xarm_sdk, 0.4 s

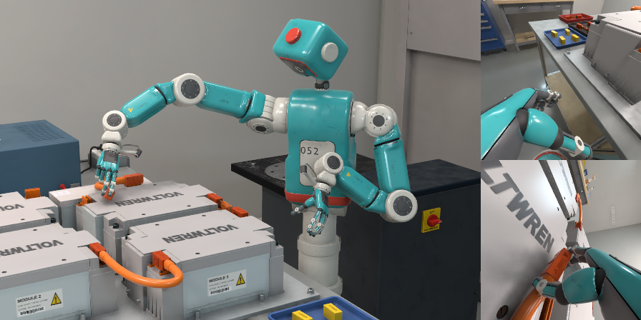R 366 -457 1008, 16 -24 -96, 90 44 4, 46, tips 25 11 81, 16 76 78, 1 57 83, -6 27 40, -14 26 37. L 244 -5 925, 34 -66 -67, -69 -66 30, 63, tips 10 8 81, 14 -69 82, 3 -70 83, -8 -70 80, -19 -69 68. Camera 2035 299 1588, -93 -24 -27, -25 97 0
right.set_servo_cartesian([365.7, -457.5, 1008.1, 177.5, 16.7, 115.6])
right.set_gripper_position(612)
right.move_thumb(24.6, 11.2, 81.4)
right.move_index(15.6, 76.3, 77.8)
right.move_middle(1.1, 57.2, 82.6)
right.move_ring(-6.3, 27.0, 39.9)
right.move_little(-14.4, 26.4, 36.5)
left.set_servo_cartesian([243.8, -5.0, 924.9, 156.3, -42.7, -30.0])
left.set_gripper_position(850)
left.move_thumb(9.9, 7.6, 81.3)
left.move_index(13.9, -69.4, 82.1)
left.move_middle(2.6, -69.7, 82.7)
left.move_ring(-8.3, -70.2, 80.2)
left.move_little(-18.6, -68.6, 67.6)

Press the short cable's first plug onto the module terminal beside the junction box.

right.set_servo_cartesian([356.2, -469.9, 1004.1, 183.2, 17.1, 118.1])
right.set_gripper_position(833)
right.move_thumb(12.9, -10.4, 80.6)
right.move_index(15.5, 62.8, 84.5)
right.move_middle(3.5, 69.5, 82.6)
right.move_ring(-6.2, 26.8, 42.9)
right.move_little(-13.9, 25.5, 39.0)
left.set_servo_cartesian([243.9, -5.1, 925.0, 156.4, -42.7, -30.1])
